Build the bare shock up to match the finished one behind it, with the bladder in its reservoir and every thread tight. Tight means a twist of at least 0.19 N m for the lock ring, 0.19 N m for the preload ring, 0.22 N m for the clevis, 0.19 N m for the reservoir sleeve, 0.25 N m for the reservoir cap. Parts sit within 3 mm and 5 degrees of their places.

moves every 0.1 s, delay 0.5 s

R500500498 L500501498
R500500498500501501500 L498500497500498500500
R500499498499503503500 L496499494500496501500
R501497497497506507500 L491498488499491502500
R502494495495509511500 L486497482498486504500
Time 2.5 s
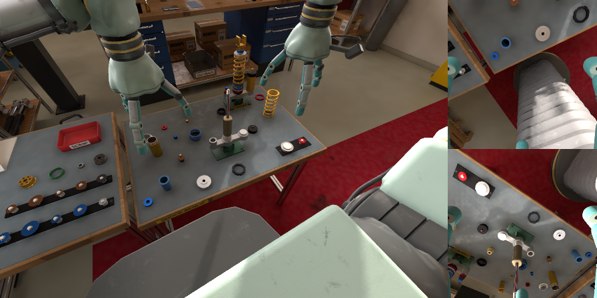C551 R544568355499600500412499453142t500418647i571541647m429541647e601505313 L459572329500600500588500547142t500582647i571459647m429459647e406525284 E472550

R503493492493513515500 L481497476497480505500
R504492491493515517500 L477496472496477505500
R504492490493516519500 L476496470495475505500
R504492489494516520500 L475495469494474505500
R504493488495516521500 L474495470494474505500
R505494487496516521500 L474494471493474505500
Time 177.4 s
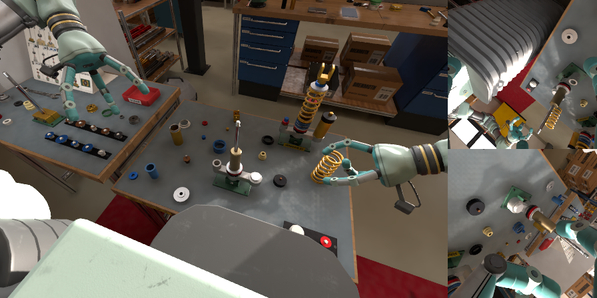C551 R572598309428564528440423523071t500529603i544525646m456526647e638578228 L436566335541574446456568559142t500582647i571459647m429459647e377543308 E519551

R544456458499521499500
R543457459499521499500
R543459460499522500500
R542461461500522500500
R540463463500521500500
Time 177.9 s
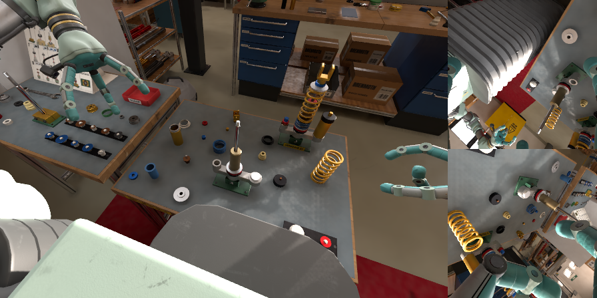C551 R590581293439565546448424539072t500529602i544525646m456526647e641557198 L436566336541574446456568559142t500582647i571459647m429459647e377543309 E519551

R533471469500517499500
R525480477499512499500
R515490486
R508497493500503500500
R503500497
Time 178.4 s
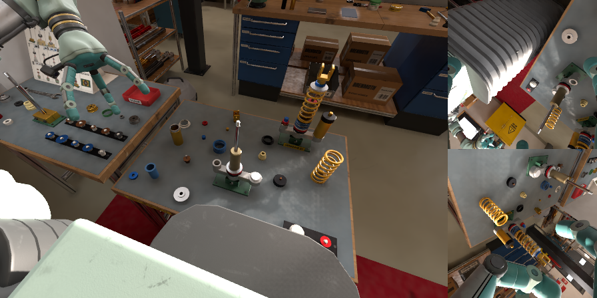C551 R607565278456566561461425553072t500529602i544525646m456526647e629532173 L436566336541574446456568559142t500582647i571459647m429459647e378543309 E519551

Re501503500
hold
hold
hold
B500500501
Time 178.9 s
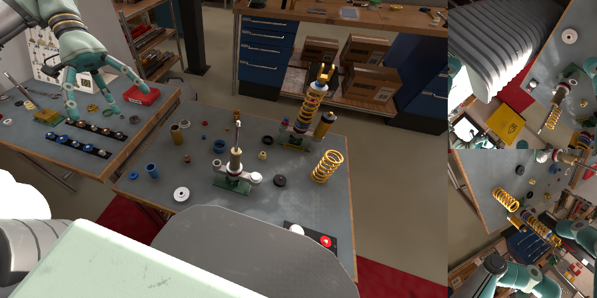C551 R614559273463566565467425557071t500528603i544525646m456526647e623527166 L436566336541574446456568559142t500582647i571459647m429459647e378543309 E519551

B496500511
B490501529
B483501547
B480501556
B480501556
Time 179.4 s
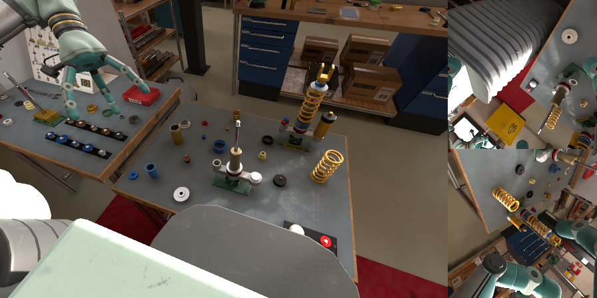C551 R614559273463566565467425557071t500529603i544525646m456526647e624528166 L436566336541574446456568559142t500582647i571459647m429459647e378543309 E519551

B484502546
B490501527
B498502513
B504505515
B508511528
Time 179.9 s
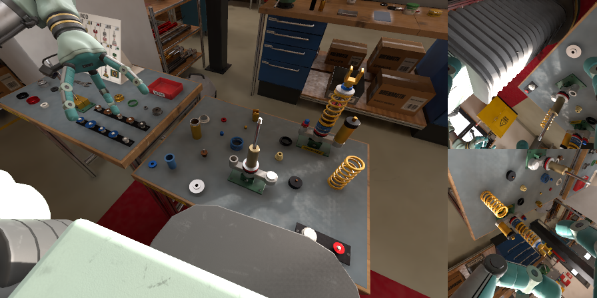C551 R614559272463566565466425557072t500529602i544525646m456526647e624528165 L436566335541574446456567559142t500582647i571459647m429459647e378543309 E519551

B510517543
B513523555
B516528566
B518531574
B518533579
